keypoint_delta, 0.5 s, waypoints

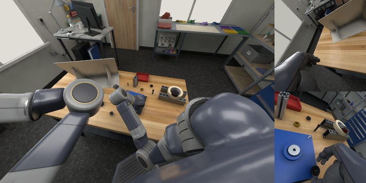R -2 559 342, 0 100 -1, 82 0 57, 38, tips 15 20 125, 24 74 125, 7 74 125, -10 40 66, -21 39 59. L -454 318 163, 0 100 0, 50 0 -86, 96, tips 15 12 123, 21 -106 124, 4 -106 125, -13 -107 122, -28 -104 102. Base. Head -30 50. Camera 1438, 0 76 65, 100 0 0

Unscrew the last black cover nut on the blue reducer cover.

R500514499515500512487499493t500509500i500490500m500490500r499500500l500500500 L500500500 B500500500
